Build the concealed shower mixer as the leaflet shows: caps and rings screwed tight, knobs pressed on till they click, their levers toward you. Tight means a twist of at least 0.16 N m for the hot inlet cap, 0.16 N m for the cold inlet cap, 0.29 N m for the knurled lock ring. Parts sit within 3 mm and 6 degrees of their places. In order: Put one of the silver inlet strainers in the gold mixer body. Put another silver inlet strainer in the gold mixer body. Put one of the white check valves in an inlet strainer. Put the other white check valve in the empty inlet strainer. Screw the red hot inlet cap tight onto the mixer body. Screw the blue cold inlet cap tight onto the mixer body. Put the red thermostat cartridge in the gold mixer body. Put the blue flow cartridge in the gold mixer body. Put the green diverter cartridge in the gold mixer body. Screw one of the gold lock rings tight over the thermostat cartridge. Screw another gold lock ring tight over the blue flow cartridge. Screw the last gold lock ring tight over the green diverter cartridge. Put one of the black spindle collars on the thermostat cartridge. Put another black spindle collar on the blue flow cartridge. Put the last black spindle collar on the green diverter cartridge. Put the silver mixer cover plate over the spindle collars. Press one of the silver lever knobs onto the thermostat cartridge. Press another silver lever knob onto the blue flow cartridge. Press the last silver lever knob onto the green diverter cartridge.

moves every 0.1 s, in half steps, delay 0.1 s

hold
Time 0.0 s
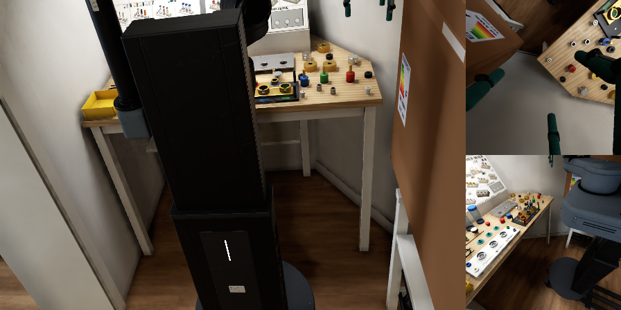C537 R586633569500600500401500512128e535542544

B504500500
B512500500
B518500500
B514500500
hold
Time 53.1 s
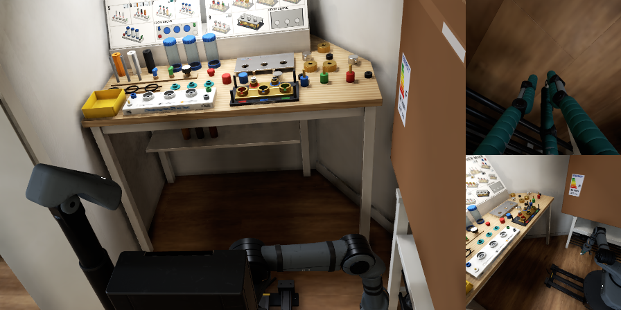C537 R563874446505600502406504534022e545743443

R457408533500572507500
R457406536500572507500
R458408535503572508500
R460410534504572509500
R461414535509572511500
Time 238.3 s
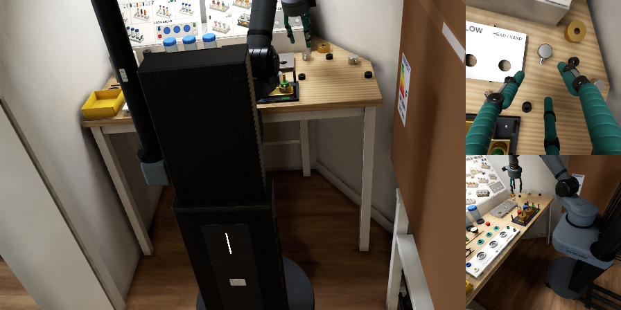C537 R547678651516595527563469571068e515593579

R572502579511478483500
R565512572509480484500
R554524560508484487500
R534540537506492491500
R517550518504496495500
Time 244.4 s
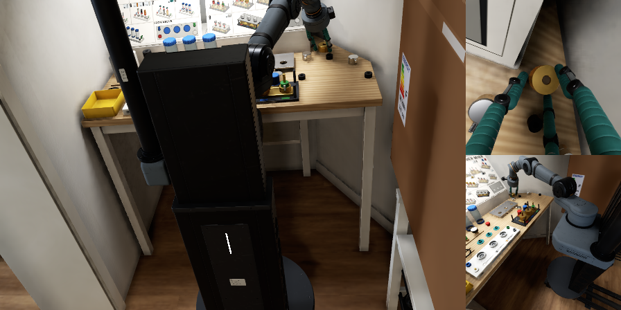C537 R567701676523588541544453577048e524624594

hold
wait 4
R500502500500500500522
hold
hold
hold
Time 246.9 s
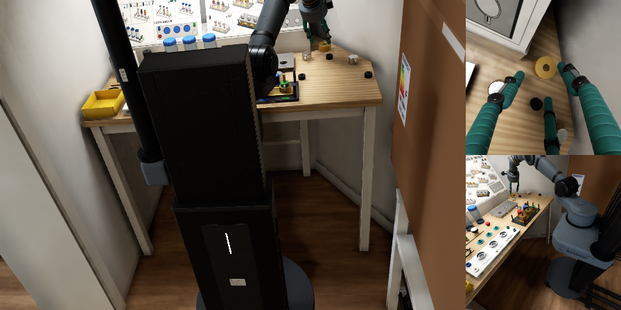C537 R564689670523588541544453577067e523610589

R510532515502500499500
R514540522
R512542521
R508536519
R506522513
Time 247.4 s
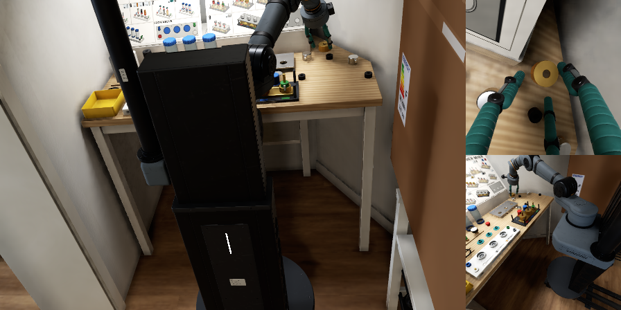C537 R567698675523588541544453577067e524621593

R504512507
hold
hold
hold
R500500500500500500477
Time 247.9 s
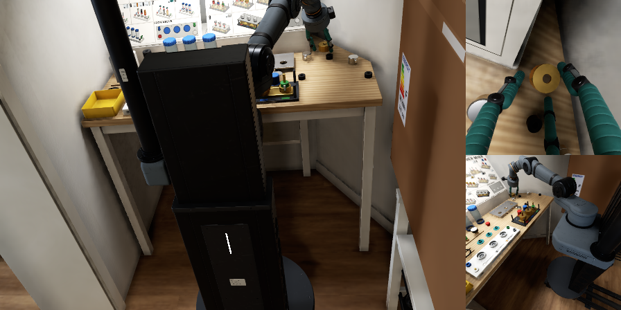C537 R567700676524588541544452576067e524623594

hold
hold
hold
hold
hold
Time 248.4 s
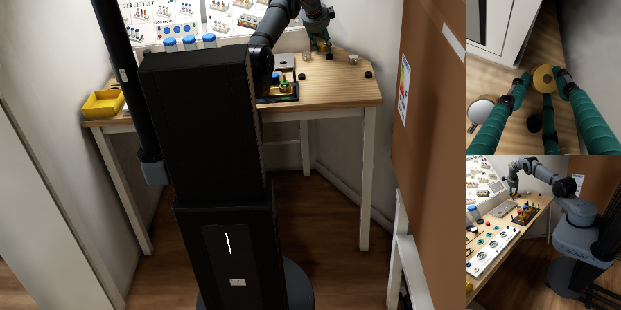C537 R567701676524588541544453576044e524623594

hold
hold
R500500500500500500527
hold
hold
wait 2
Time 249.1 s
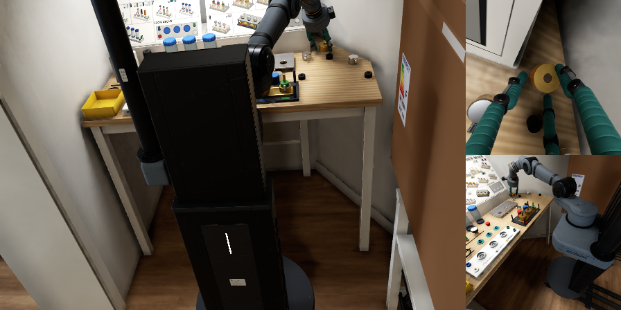C537 R567701676524588541544453576066e524623594

hold
hold
hold
R501500502502498499500
R502500506503492501500
R504498509504486499500
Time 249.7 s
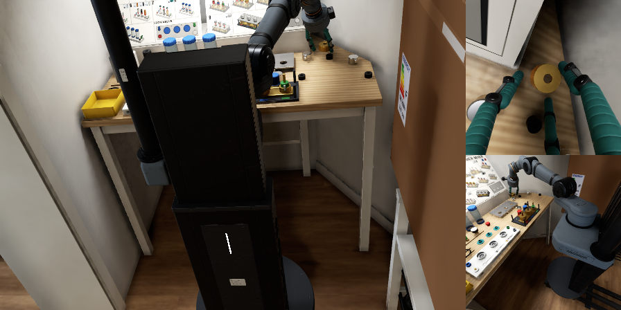C537 R567700677523588543542452577071e524624594

R508498512506480498500
R506500513508476497500
R506500513508476497500
R506498513509476499500
R506496513511476498500
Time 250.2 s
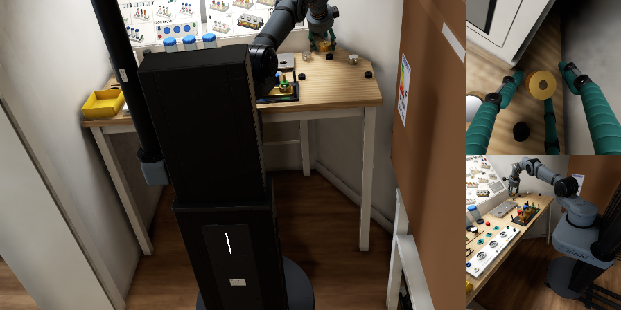C537 R569700680515584552524446581071e530627591

R505498511509480496500
R504496509508484497500
R502498506504490499500
hold
R501500502
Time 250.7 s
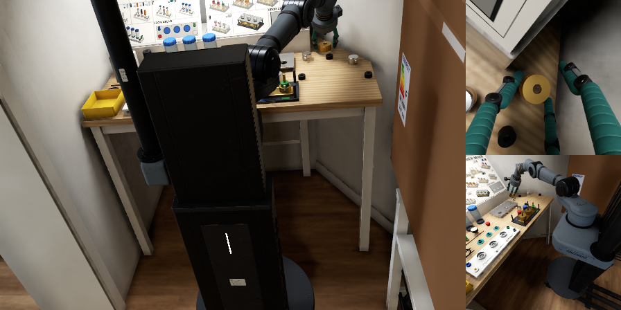C537 R570700682509581558513441580071e533631589

hold
R500500500500500500484
hold
hold
hold
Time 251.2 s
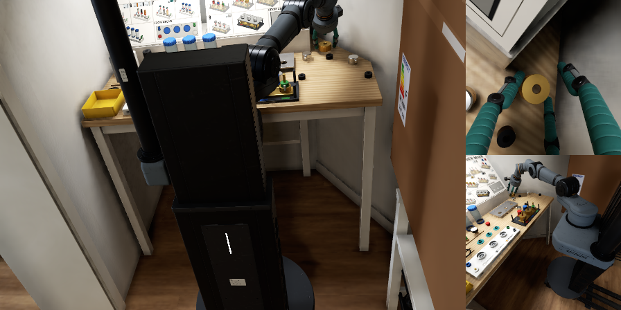C537 R570699682509581558513441580061e533631589

hold
hold
hold
R500500500500500500505
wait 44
R499492498
R498484497
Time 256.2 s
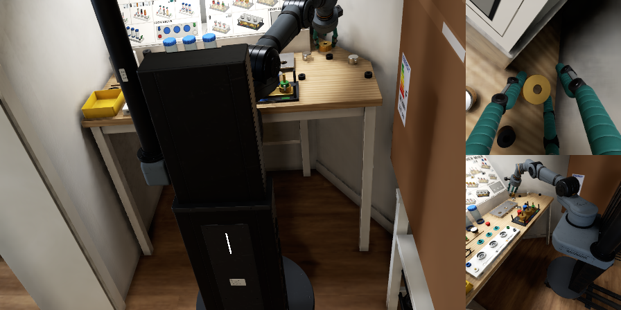C537 R570699682509581558513441580060e533630589

R497468492
R494462484e504468481
R492464469e506454465
R488476450e506440451
R481488428
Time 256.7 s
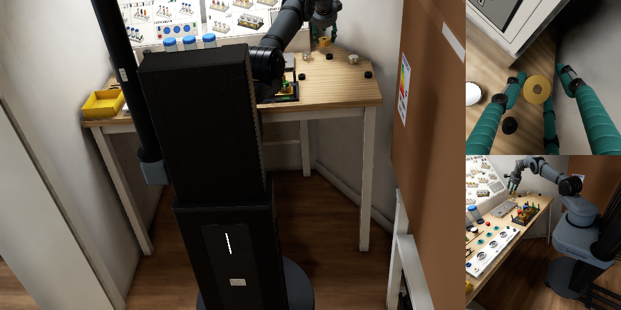C537 R569692677510581558513441580060e534619581

R475496416
R477498412
R479498413
R477500415
R476502417
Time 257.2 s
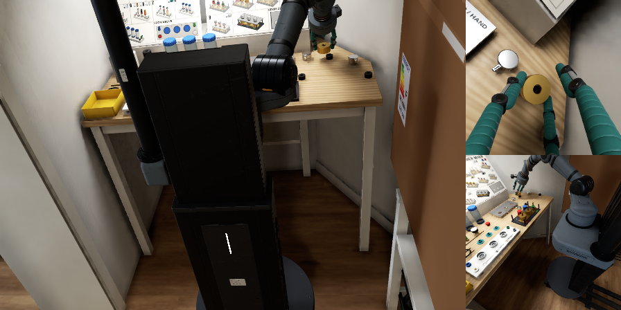C537 R563690654510580559513441579060e533604561

R479508425
R482516437
R486526457
R490532471
R491532479
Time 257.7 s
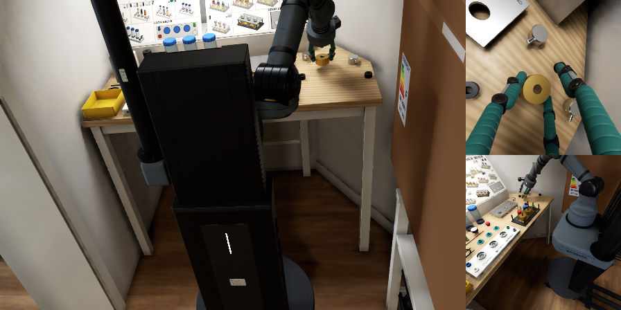C537 R559694638510581558513441580060e531602550

R496524486
R498514494
R499510498
hold
hold
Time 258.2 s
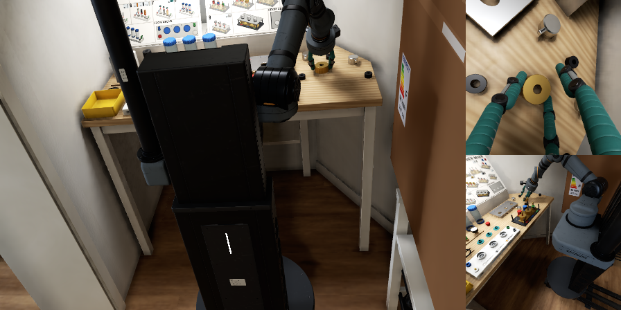C537 R558699635509581558513441580060e531605549

R500500500500500500515
R500500500500500500513
hold
hold
hold
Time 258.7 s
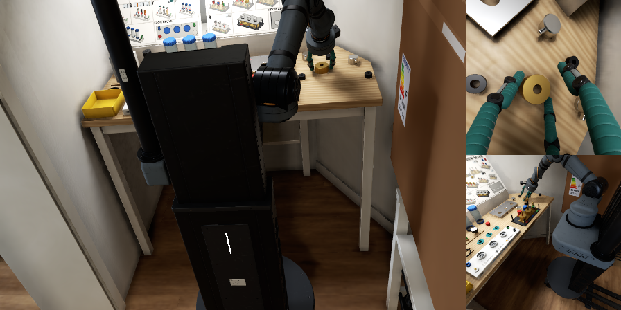C537 R558699635509581558513441580073e531605549

R499500498492494498500
R499500498481490496500
R499502498469484497500
R498504497460480498500e503484570
R500504493456478495500
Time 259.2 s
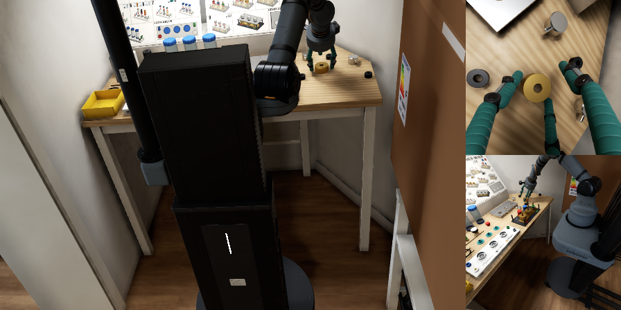C537 R557700635506589545504455589073e532600559

R501504490456476495492
R500506493456476498500
R501506494457476500500
R501506494465480502500
R499504496475486502479
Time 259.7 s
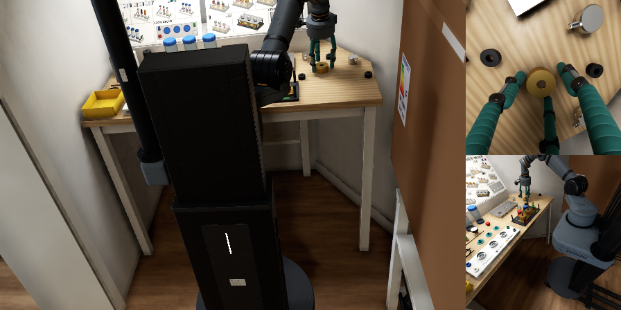C537 R557701633501600509482492598065e531608578

R501502497486494500500
hold
hold
R502500499
hold
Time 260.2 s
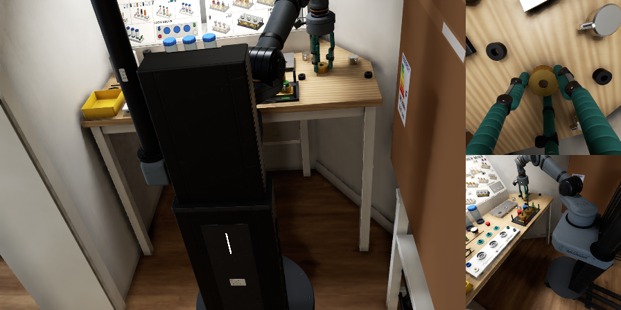C537 R557701633500600500478500598051e530612582

R500500500500500500493
hold
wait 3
R500490500
R500474500
R500452500
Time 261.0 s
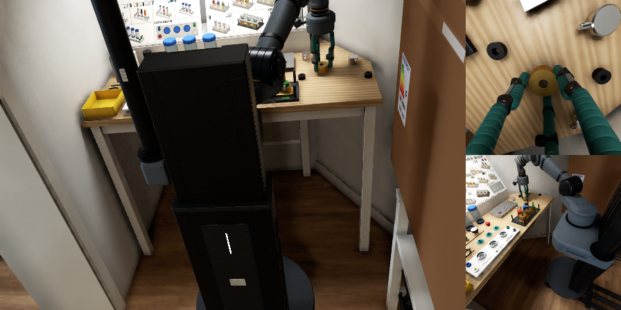C537 R557699632500600500478500598051e530611582

R502436499
R499426498
R499424498500498500500
R495430496500488500500
R491442489498474501500
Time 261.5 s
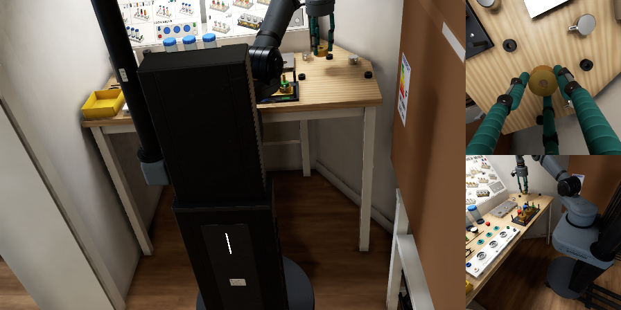C537 R557680632500600501474499597051e528603580

R478464478497450499500
R468484471498428501500
R462494465500414500500e487462458
R460498462500410500500
R457500461498408501500
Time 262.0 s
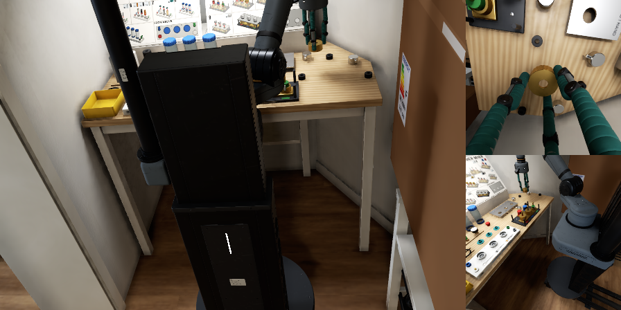C537 R549675624501600501420500560050e524593571

R456500462498406501500
R457500461498406501500
R459500460498408501500
R460498462498408501500
R461498463498406501500
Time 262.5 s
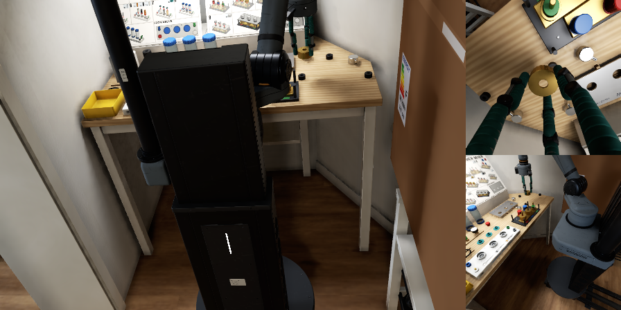C537 R538675614501600501403501476050e518584560

R461500463497406502500
R462500461498406501500
R460500462498408501500
R460500462498408501500
R461500463498406501500e487490466
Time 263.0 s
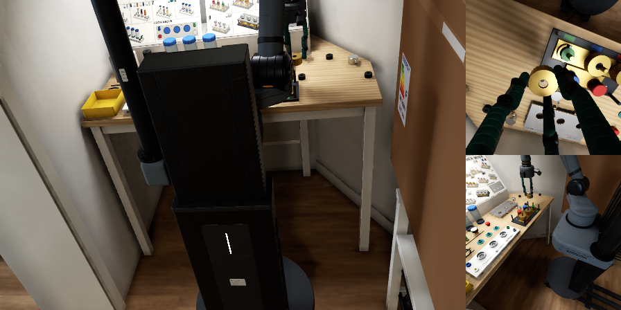C537 R527675603500600500457500410050e514579550

R464500464500408500500
R467502464500414500500
R468506471498424501500
R475522481498446501500
R486532490498468501500
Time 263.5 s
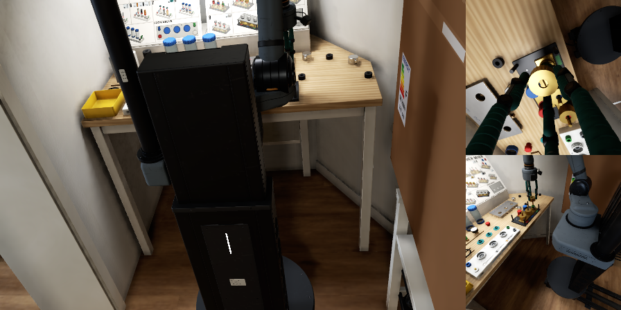C537 R518678595500600500531500405050e511576543

R494530494498486501500
R499522498500496500500
R499512498
hold
hold
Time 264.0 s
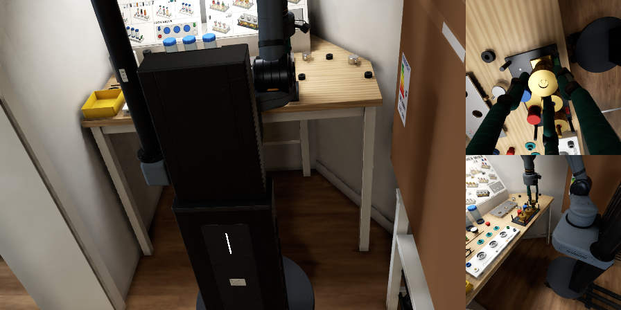C537 R518682594500600500535500406050e511577545

hold
R503506501
R503516501
R501528502
R500532500
R499526498
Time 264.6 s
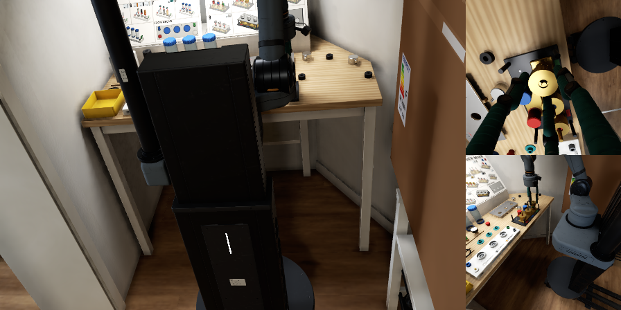C537 R518687594500600500535500406050e511579547

R499516498
R500510500
R500506500
hold
hold
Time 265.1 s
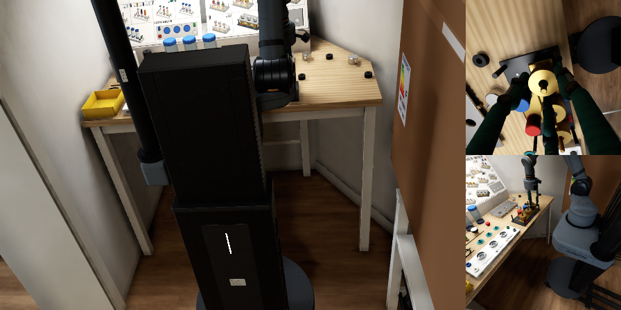C537 R518690594500600500535500406051e511580548

R501502502500540500500
R501502502500582500500
R501502502500604500500
R500502500500612500500e501502494
R502504499500618500500
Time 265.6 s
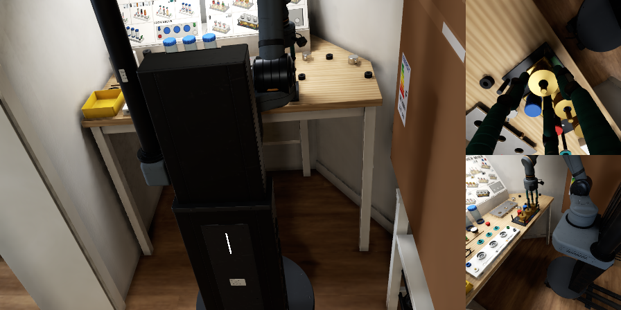C537 R518690594500600500475500403050e512580548

R502504499500620500500
R502502499500620500500
R500502500500618500500
R499502498500618500500
R499502498500620500500e501504497
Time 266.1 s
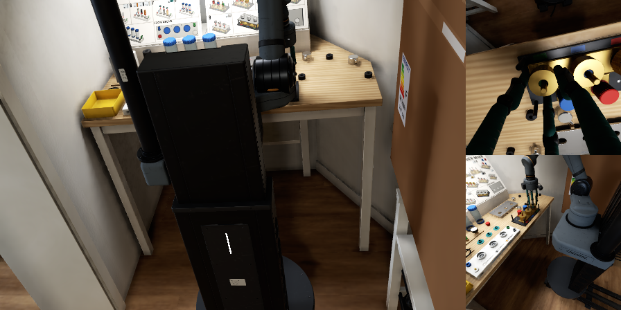C537 R518691594500600500402500480050e511580549

R501502497500620500500
R501502497500620500500
R499502498500620500500
R499502498500618500500
R499502498500618500500
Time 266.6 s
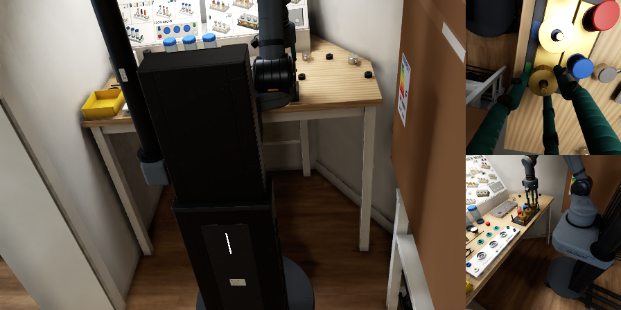C537 R518691594500600500440500580050e511580548

R499504498500620500500
R499504498500620500500e502508499
R499504498500618500500
R499504498500620500500
R499504498500620500500
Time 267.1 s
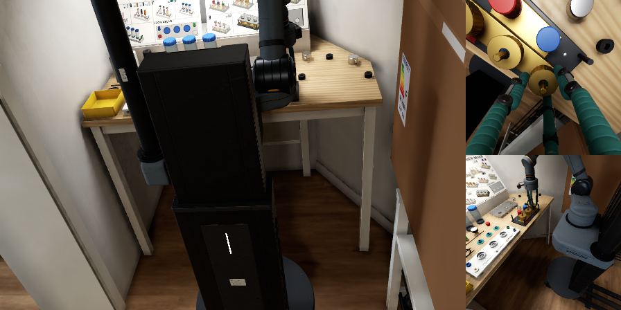C537 R518691594500600500545500589050e511580548

R500504500500620500500
R500504500500616500500
R500504500500608500500
R500504500500594500515
R500504500500558500508
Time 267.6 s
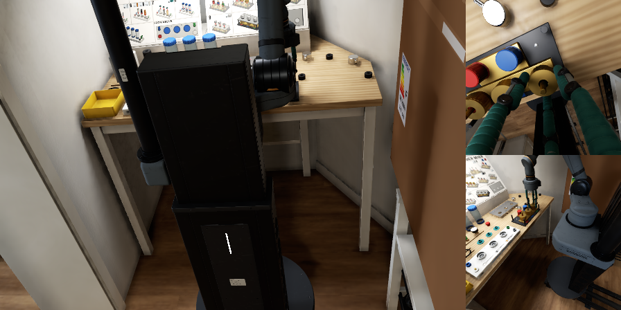C537 R518691594500600500600500503050e511580549

hold
hold
R500496500500492500500
R500484500500460500500
R500476500500424500500
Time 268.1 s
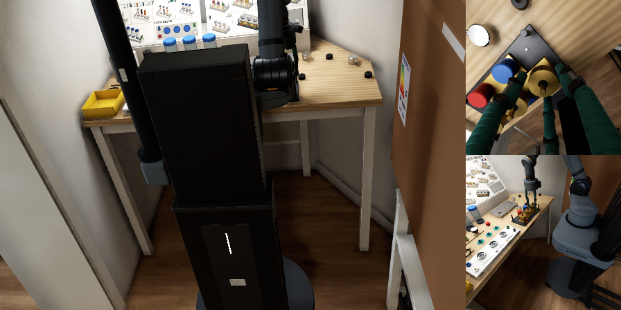C537 R518691594500600500600500492059e511579548

R499482498500398500500
R500494500500386500500
R500500500500382500500e502506496
R500502500500382500500
R500500500500380500500
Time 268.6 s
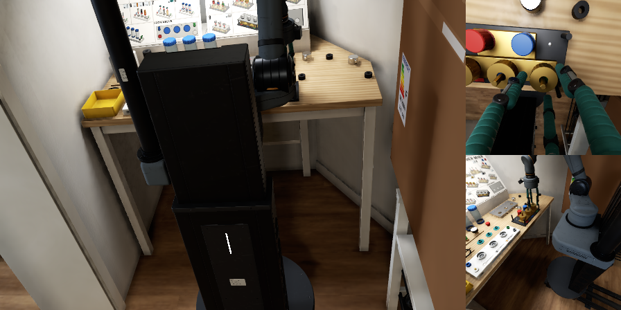C537 R518688594500600500561500579059e511579547

R501500502500380500500
R501502502500382500500
R500502500500382500500
R499500498500380500500
R499498498500382500500
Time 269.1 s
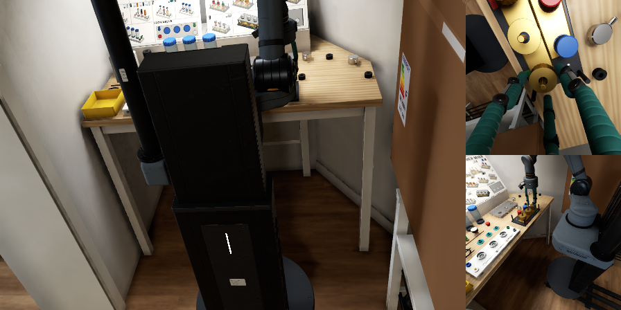C537 R518688594500600500455500589059e511579547

R500500500500382500500
R500500500499380498500
R500500500499382498500e502510499
R500500500498382501500
R502500499498382501500
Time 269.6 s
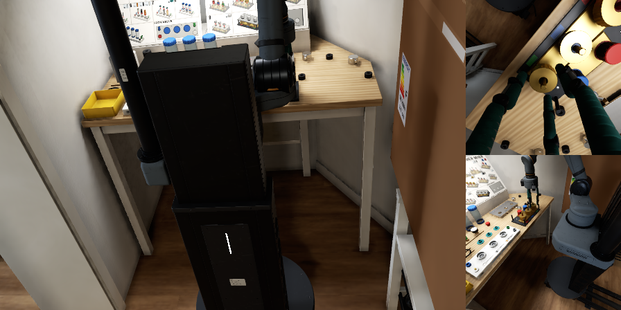C537 R518688594500600500401500487059e511579546

R501500502500380500500
R500502500500380500500
R501502497500382500500
R502500499500382500500
R501502502500382500500
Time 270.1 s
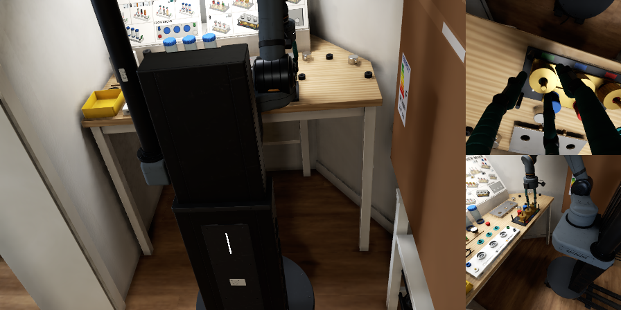C537 R518688594500600500458500409059e511579547

R499512503500392500500
R500522500500408500486
R500518500500444500500
hold
hold
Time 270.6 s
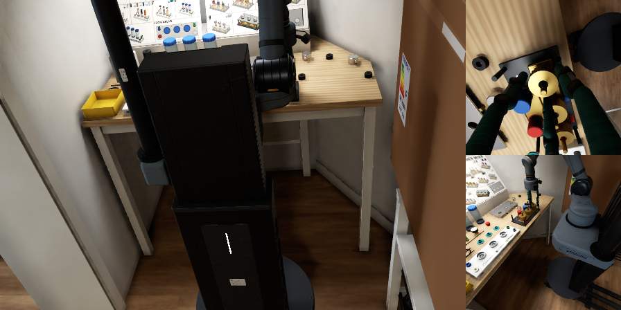C537 R518691594499600500534500406050e512580549

hold
hold
R500500500499500498495
hold
hold
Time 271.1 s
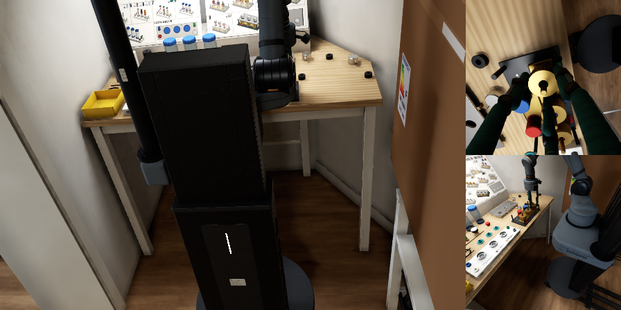C537 R518691594500600500534500406049e512580549

R502500499500540500500
R502500499500580500500e502506496
R502500499500604500500
R502500499500614500500
R502500499500618500500
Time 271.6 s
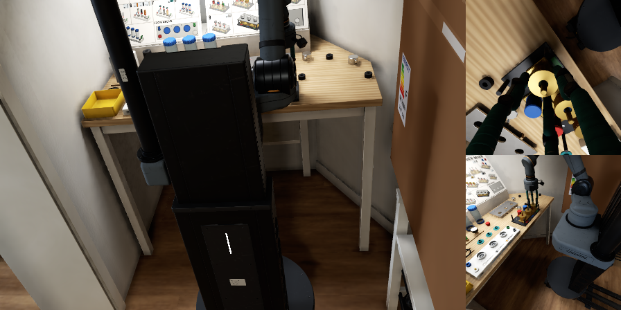C537 R518691594500600500474500403049e512581548

R501498497500618500500
R500498500500618500500
R500498500500620500500
R500498500500620500500e501504497
R502498499500620500500
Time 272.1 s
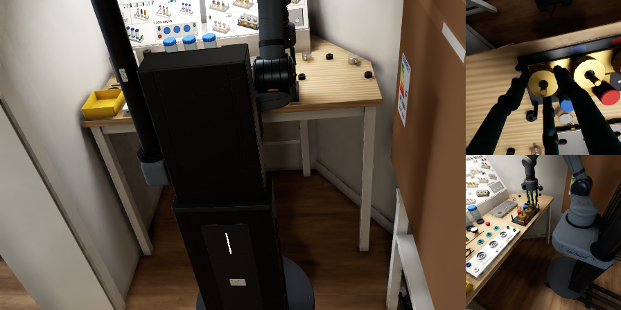C537 R518691594500600500402500481049e512580548

R500498500500620500500
R500498500500618500500
R500498500500618500500
R500498500500620500500
R500498500500620500500
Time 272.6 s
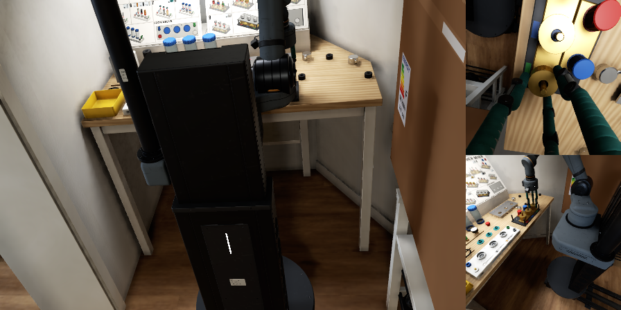C537 R518691594500600500440500580049e511580549

R500498500500618500500e501502494
R499498498500618500500
R499498498500618500500
R499498498500620500500
R499498498500620500500
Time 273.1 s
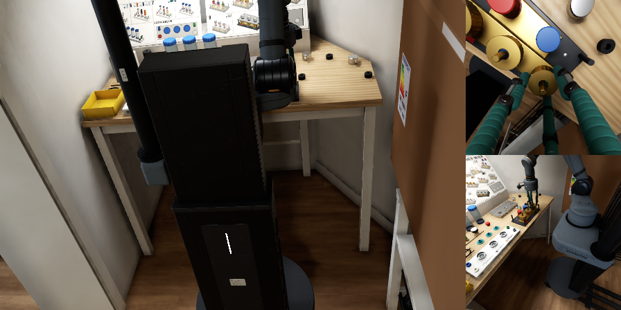C537 R518691594500600500556500583049e511580549

R500498500500620500500
R500498500500618500500
R500498500500608500500
R500498500500592500515e501504494
R500498500500556500510
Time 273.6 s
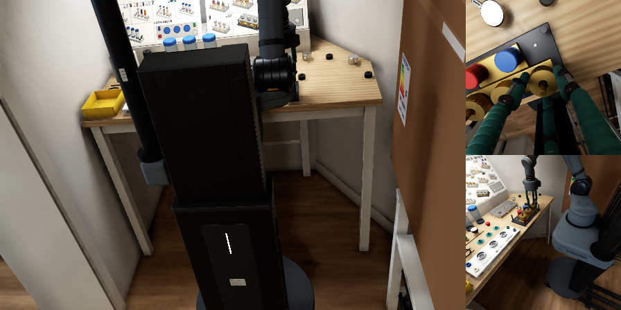C537 R518691594500600500600500503049e512580549

hold
hold
R500498500500492500500
R499486498500460500500
R499476498500424500500
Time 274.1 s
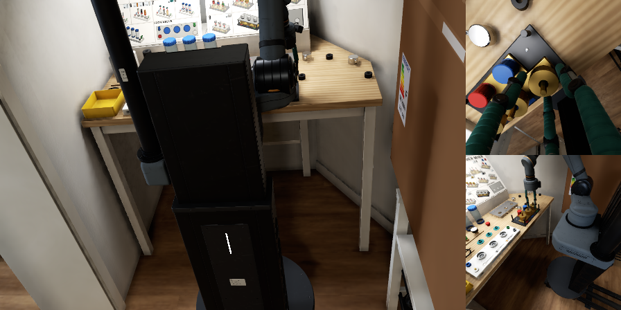C537 R518691594500600500600500492059e511580548

R500482500500398500500
R500494500500386500500
R500500500500382500500
R501500502500382500500
R500500500500380500500
